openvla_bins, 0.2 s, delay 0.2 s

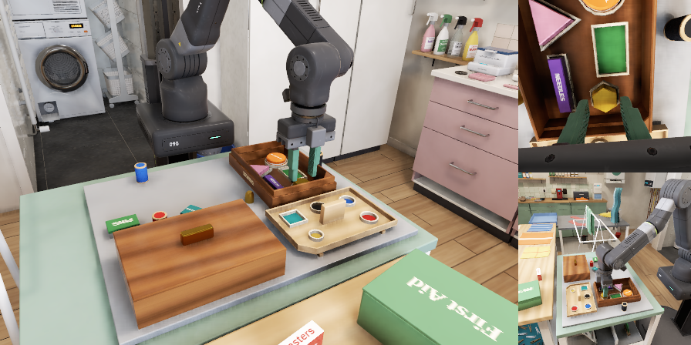R 92 0 793, -2 88 48, 90 -20 40, 37. Base. Camera 435, 2 -88 -48

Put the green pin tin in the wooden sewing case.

107 122 115 128 128 128 151 128 128 128
